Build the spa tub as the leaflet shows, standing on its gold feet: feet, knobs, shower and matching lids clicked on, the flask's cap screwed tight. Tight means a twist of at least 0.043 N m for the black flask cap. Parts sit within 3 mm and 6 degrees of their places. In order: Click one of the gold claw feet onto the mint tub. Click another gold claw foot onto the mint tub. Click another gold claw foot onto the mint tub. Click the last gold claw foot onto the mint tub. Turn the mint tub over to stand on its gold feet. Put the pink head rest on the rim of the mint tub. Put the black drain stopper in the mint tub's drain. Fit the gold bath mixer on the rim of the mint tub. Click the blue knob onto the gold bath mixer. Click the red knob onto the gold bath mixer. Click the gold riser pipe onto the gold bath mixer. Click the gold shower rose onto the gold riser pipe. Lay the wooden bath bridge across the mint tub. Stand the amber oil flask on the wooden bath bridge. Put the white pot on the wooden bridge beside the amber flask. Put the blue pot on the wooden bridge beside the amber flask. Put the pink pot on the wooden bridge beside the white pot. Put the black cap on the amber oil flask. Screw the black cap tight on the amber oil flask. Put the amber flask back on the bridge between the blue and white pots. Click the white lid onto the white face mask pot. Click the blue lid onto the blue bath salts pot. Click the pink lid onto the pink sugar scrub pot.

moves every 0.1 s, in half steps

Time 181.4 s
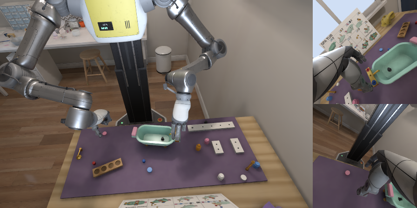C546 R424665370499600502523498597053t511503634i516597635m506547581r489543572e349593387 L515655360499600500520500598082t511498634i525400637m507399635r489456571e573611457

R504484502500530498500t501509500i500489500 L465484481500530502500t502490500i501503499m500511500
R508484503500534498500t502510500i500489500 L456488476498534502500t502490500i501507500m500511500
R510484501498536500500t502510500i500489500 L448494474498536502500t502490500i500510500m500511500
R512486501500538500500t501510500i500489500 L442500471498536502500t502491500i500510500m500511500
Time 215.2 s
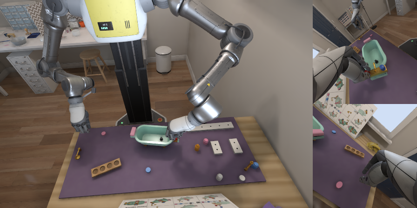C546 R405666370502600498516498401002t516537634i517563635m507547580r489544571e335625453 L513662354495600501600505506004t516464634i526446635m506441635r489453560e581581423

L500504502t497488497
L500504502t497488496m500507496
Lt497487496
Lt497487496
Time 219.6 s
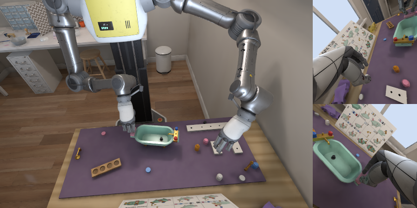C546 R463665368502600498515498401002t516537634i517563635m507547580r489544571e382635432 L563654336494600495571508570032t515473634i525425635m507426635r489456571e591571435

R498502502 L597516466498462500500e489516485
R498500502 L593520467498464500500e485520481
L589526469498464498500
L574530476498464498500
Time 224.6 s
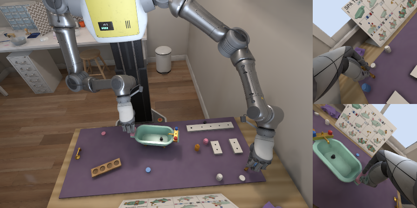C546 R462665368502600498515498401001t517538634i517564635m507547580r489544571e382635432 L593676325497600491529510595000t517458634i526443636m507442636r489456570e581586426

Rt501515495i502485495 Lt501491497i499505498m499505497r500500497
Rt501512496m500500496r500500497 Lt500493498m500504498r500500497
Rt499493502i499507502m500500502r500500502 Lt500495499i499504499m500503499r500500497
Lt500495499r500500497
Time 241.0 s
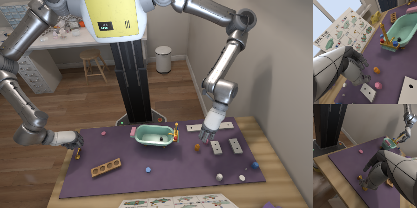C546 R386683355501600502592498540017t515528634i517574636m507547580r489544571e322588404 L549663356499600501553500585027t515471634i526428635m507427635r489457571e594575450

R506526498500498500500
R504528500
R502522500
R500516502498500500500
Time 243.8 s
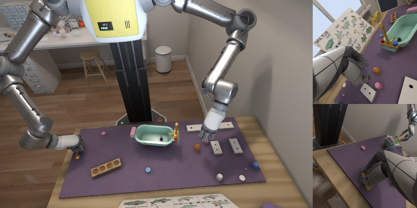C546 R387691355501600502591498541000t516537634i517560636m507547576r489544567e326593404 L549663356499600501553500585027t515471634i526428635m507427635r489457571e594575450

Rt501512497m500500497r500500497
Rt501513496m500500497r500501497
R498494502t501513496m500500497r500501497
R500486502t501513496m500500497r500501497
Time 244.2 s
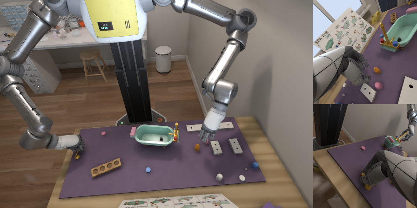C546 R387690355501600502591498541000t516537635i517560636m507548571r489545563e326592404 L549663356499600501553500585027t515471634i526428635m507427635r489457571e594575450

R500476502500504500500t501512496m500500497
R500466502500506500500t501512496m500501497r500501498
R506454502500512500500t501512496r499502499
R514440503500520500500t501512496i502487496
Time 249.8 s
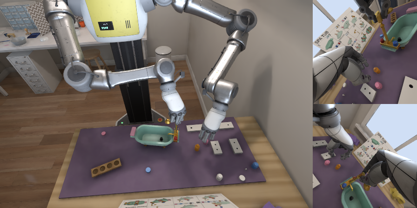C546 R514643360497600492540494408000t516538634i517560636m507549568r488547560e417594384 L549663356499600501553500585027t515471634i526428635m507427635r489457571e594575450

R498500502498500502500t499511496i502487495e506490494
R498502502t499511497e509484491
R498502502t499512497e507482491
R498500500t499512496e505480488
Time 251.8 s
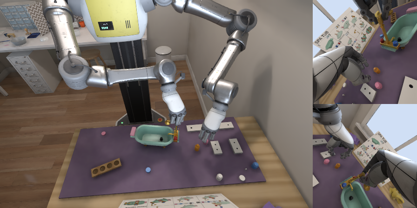C546 R514644360495599491540494408001t516537634i517560636m507547571r489546563e418585379 L549663356499600501553500585027t515471634i526428635m507427635r489457571e594575450

R498506502t499507499
R498504502t499508499
R498504502t499508498m500500499
Rt499508497i501492497e504488494
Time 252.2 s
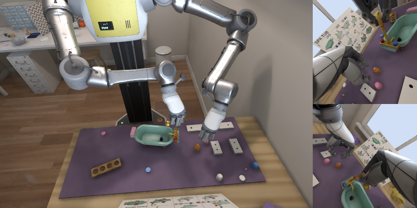C546 R514646360495600491540494408000t516537635i517560636m507547572r489546563e418586379 L549663356499600501553500585027t515471634i526428635m507427635r489457571e594575450

Rt499508497r500500499
Rt499508498i501491497m500501499
Rt499509498
Rt499509498
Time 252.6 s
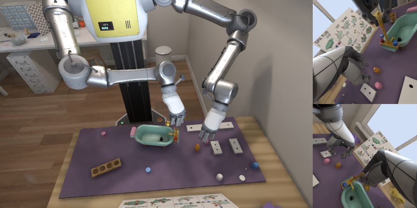C546 R514646360495599491540494408001t516537635i517560636m507548570r489546562e418584378 L549663356499600501553500585027t515471634i526428635m507427635r489457571e594575450

Rt499509497m500500499
Rt499508497r499500499
Rt499508497
R498498504t499508498
R498494504t499509498
R498492502t499509498
R498492502t499509497
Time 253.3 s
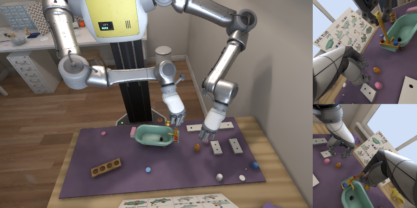C546 R514646360495599491540494408001t516537634i517559636m507548569r489546562e418584378 L549663356499600501553500585027t515471634i526428635m507427635r489457571e594575450

Rt499506498i501494498m500500501r500500501
Rt499506498
Rt499506498m500499502r501500502
Rt499507498
Rt499507498
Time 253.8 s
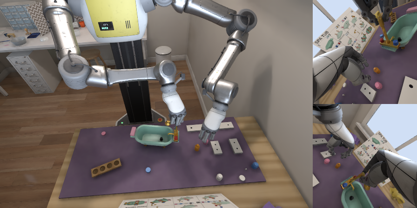C546 R514645360495599491540494408001t516536634i517559636m507547572r489545564e418584378 L549663356499600501553500585027t515471634i526428635m507427635r489457571e594575450

Rt499507498r500499501
Rt499507498
Rt499507498m500500501
Rt499507498
Rt499507498
Rt499505499i501496499
R498500502t500502500i500499500
R498502502t500499500i500501500
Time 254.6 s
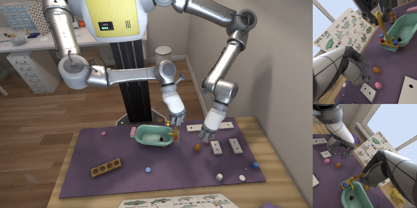C546 R514645360495599491540494408001t516536635i518560636m507547572r489545564e419584378 L549663356499600501553500585027t515471634i526428635m507427635r489457571e594575450

hold
Rt500499500
Rt500499500i500501500
Rt499497500i499503500
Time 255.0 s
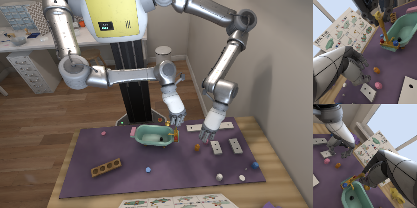C546 R514646360495599491540494408004t516534635i517561636m507547573r489545564e419584378 L549663356499600501553500585027t515471634i526428635m507427635r489457571e594575450

R496492502t499493499i499508499m500500502r500499502
R496484502t499492500i499511500m500499504r500499504
R498474502t499495500i499509500m500498504r500499505e503482492
R498468502t500499500m500499504r500500504
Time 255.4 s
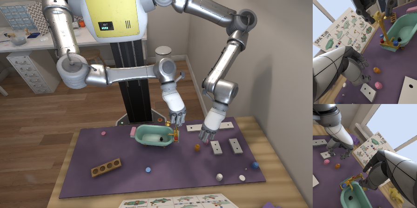C546 R514642360495599491540494408016t515527634i516572636m507546577r489543569e418583377 L549663356499600501553500585027t515471634i526428635m507427635r489457571e594575450

R498478502t500502500r500500503
Rm499501502
R498496502t500501500m499501502
hold
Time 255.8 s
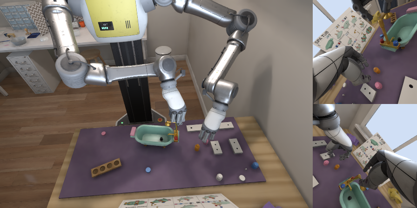C546 R514640360495599491540494408015t515529634i516573636m507547579r489543571e418581377 L549663356499600501553500585027t515471634i526428635m507427635r489457571e594575450

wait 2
Rt500499500i500502500m500500501
Rt498491502i500511502m500501510
Rt496477502i504525502m499515537
Rt495470500i508533499m499539550
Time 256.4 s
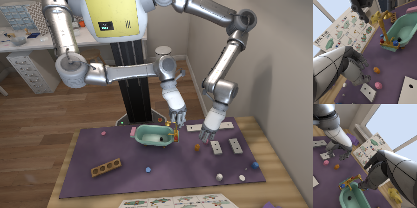C546 R514640360495599491540494408042t512513637i518592638m505552606r489543571e418581377 L549663356499600501553500585027t515471634i526428635m507427635r489457571e594575450

Rt496471497i505525498m500561541
Ri506515497m501545518
Rm501526503
Rm501511500
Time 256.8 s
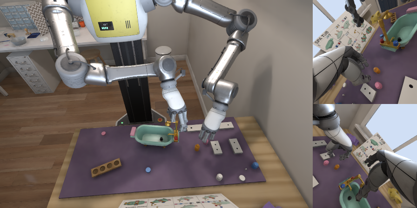C546 R514640360495599491540494408103t509491633i525612635m506607635r489543571e418581377 L549663356499600501553500585027t515471634i526428635m507427635r489457571e594575450

hold
hold
R492490501500500498500t501505501i500494501m500494500
R484482499t501508501i500491501m500490500
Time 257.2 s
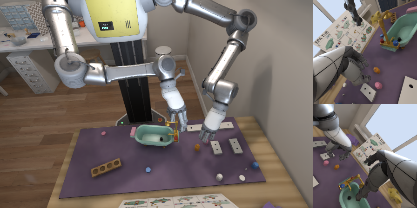C546 R514640360496600491540494408103t509491633i526611635m507611636r489543571e418581376 L549664356499600501553500585027t515471634i526428635m507427635r489457571e594575450

R465480491502500498500t502511500i500489500m500489499
R447484484t502510500i500490500m500490500
R428492476502500498500t502509500i500490500m500490500e431494478
R416498471502500498500t501509500i500490500m500495500
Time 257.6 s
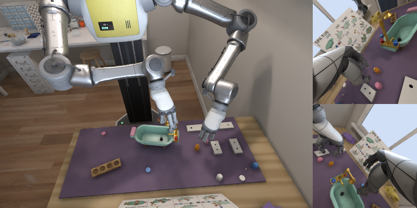C546 R501637356497600493540494408073t511506634i526595636m507595635r489543571e407580373 L549663356499600501553500585027t515471634i526428635m507427635r489457571e594575450

R408504469t501504500i500496500m500495500
R404510468502500498500t501503500i500497500m500496500e406500491
R402516468t500501500i500499500m500499500e404496494
R404518468502500500500t500505500i500496500m500498500r500500499
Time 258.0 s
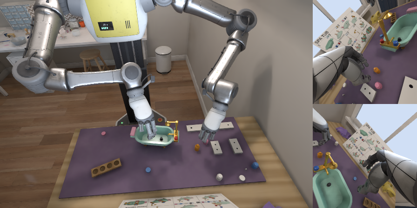C546 R481639349498600494540495408065t512510634i526590636m507592635r489543571e386580370 L549663356499600501553500585027t515471634i526428635m507427635r489457571e594575450

R404522468504500500500t500502500i500499500r500500501
R406526470t500502500i500499500m500498500r500500501
R406532470502502498500i500501500r500500501e417500515
R408536471e420498520
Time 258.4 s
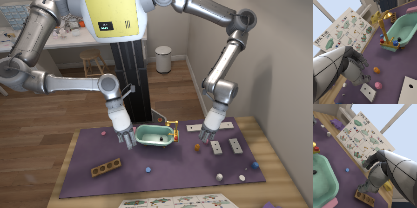C546 R461646342499600496539496408061t512512634i526589636m507590635r489543572e366581373 L549664356499600501553500585027t515471634i526428635m507427635r489457571e594575450

R410540471502500498500e424502524
R412544471e430504526
R414554471502500498500e439510529
R420558472e449512530
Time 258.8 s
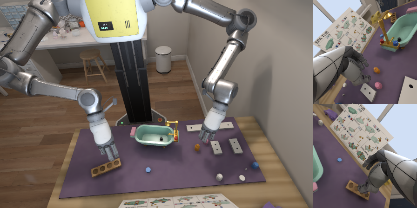C546 R443657335500600497540498408061t512513634i526590636m507590635r489543572e351581379 L549663356499600501553500585027t515471634i526428635m507427635r489457571e594575450

R428566476500500498500e462518529
R435574481500500498500e472526528
R449576486502502498500e486534527
R467572491e498536524
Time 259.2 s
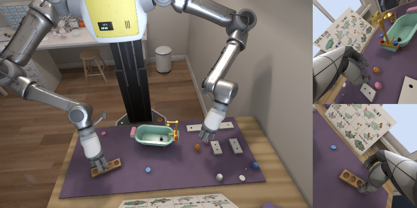C546 R431673331501600499539499408061t512513634i526590636m507590635r489543572e344587385 L549663356499600501553500585027t515471634i526428635m507427635r489457571e594575450

R480560496500500498500e507532519
R490548501e509528513
R496530502
R498520502
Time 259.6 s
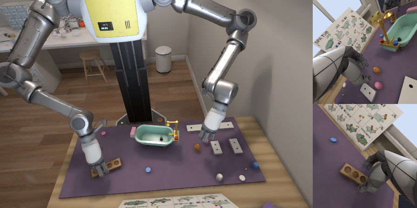C546 R429682330502600499539498408061t512513634i526590636m507590635r489543572e346592388 L549664356499600501553500585027t515471634i526428635m507427635r489457571e594575450

R498508500
R498504502
hold
hold
hold
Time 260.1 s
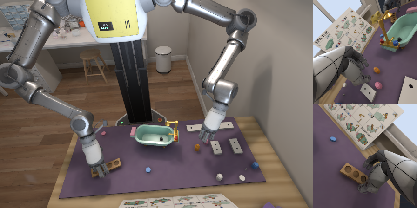C546 R429683330502600499539498408061t512513634i526590636m507590635r489543572e346594389 L549663356499600501553500585027t515471634i526428635m507427635r489457571e594575450

R500512502500500498500
R502526502
R500528502
R500520502
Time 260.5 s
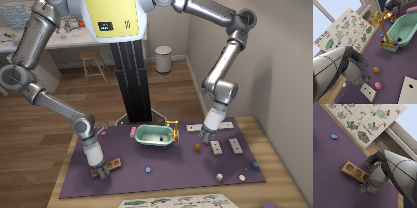C546 R430688330502600499539498408061t512513634i526590636m507590635r489543572e348597390 L549663356499600501553500585027t515471634i526428635m507427635r489457571e594575450

R498514502
R498510502
R500506502
hold
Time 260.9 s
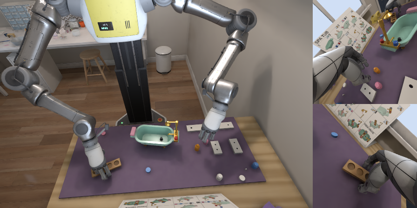C546 R430690330502600499539498408061t512513634i526590636m507590635r489543572e349598391 L549663356499600501553500585027t515471634i526428635m507427635r489457571e594575450

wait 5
Rt501503500i500497500m500497500
Rt501505500i500495500m500495500
Rm500495500
Rt501504500i500495500m500495500
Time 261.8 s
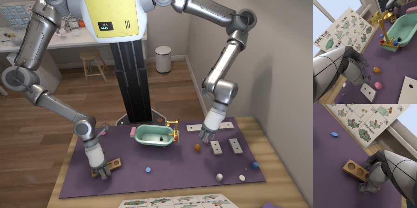C546 R430690330502600499539498408053t513517634i526585636m507586635r489543572e349599391 L549663356499600501553500585027t515471634i526428635m507427635r489457571e594575450

Rt501504500i500495500m500495500
Ri500494500m500495500
Rt501504500i500494500m500495500
Rt501504500i500494500m500495500
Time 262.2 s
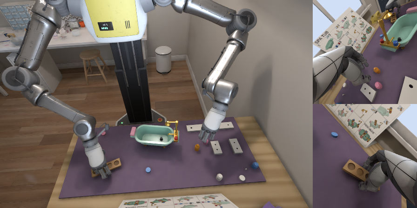C546 R430690330502600499539498408044t514520634i526580636m507580635r489543572e349599391 L549663356499600501553500585027t515471634i526428635m507427635r489457571e594575450

Ri500494500m500495500
Rt501504500i500494500m500495500
Rt500501500i500498500m500499500
Rt500507499i499497499m500498499r500500499
Rt501513498i499495498m500496498r500500497
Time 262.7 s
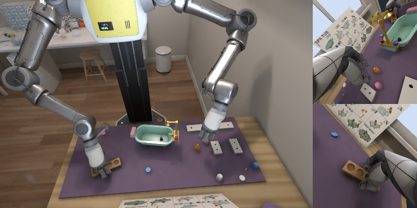C546 R430690330502600499539498408037t514522634i526575636m507576636r489543571e349598391 L549663356499600501553500585027t515471634i526428635m507427635r489457571e594575450

Rt501516497i499493498m500494498
Rt501515497r500500497
Rt501515497i499491498m500493498r500500497
Rt501515497r500500497
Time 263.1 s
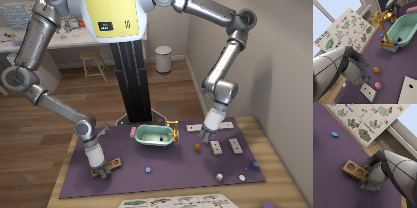C546 R430690330502600499539498408035t514523634i526575635m507575635r489544567e349599391 L549663356499600501553500585027t515471634i526428635m507427635r489457571e594575450

Rt501515497r500500497
Rt501515497r500501497
R498496502t501515497r500501497
R498492502t501515497r500501497
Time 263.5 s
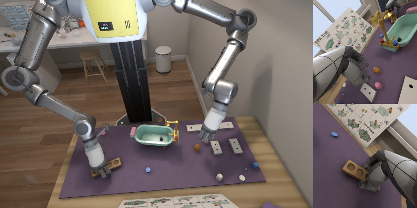C546 R430690330502600499539498408035t514523634i526574635m507575635r489544563e349598391 L549663356499600501553500585027t515471634i526428635m507427635r489457571e594575450

R498484502500498500500t501515497r500501497
R498476502500496500500t501515497
R502464504500492500500t501515497r500501499e491468481
R506454506500486500500t501515497r500501499
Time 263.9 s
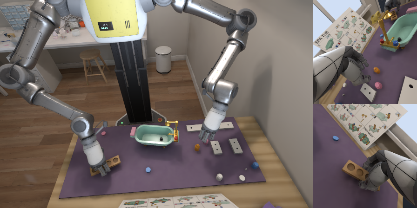C546 R430684331502600499544498410035t514523634i526574635m507575635r489546561e347595389 L549663356499600501553500585027t515471634i526428635m507427635r489457571e594575450

R519444514500478500500t501515497
R534438523502472500500t501515497
R550436532502468500500t501515497
R563438539502466500500t501515497
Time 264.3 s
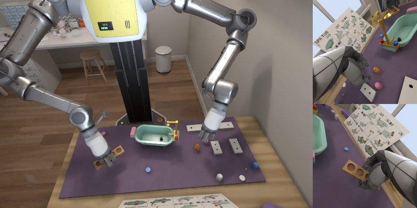C546 R437673335502600499559498419035t514523634i526574635m507575635r489546560e346585383 L549663356499600501553500585027t515471634i526428635m507427635r489457571e594575450

R573446546502464500500t501515497e531450458
R576454548502464500500t501515497e541454459
R578460550502464500500t501515497e549462462
R582468555500464500500t501515496e555468464
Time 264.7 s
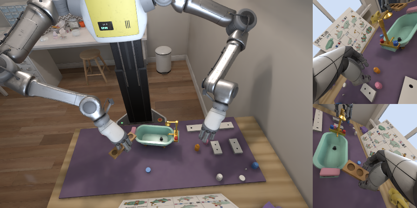C546 R456662346502600500580499440035t514523634i526574635m507575635r489546560e353576375 L549664356499600501553500585027t515471634i526428635m507427635r489457571e594575450

R582474555500466500500t501515496e563472467
R584480555502466498500t501515497e571474470
R582488555502464498500t501515497
R578496552502464500500t501515497
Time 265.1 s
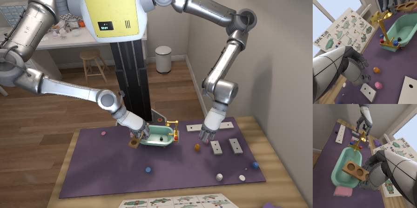C546 R474659358502600501593499464035t514523634i526574635m507575635r489546560e368571369 L549664356499600501553500585027t515471634i526428635m507427635r489457571e594575450

R569502546500466500500t501515497
R553512534500470498500t501515497
R534518525500476498500t501515497
R517520513500482500500t501515497
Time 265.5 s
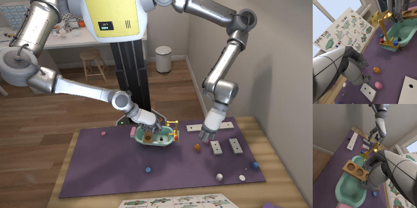C546 R484663364501600502599499484035t514523634i526574635m507575635r489546560e381569366 L549664356499600501553500585027t515471634i526428635m507427635r489457571e594575450

R504520506500490500500t501515497
R500518502500496498500t501515497
R498514502t501515497
R498506504t501515497
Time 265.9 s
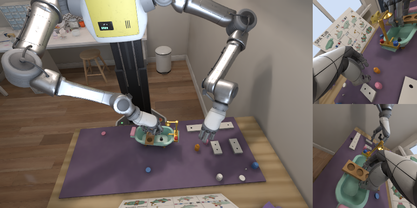C546 R485667364502600502599498487035t514523634i526574635m507575635r489546560e383570367 L549663356499600501553500585027t515471634i526428635m507427635r489457571e594575450

R498502504t501515497
Rt501515497
Rt501515497
Rt501515497m499493498
Rt501515497i500492498
Rt501515497
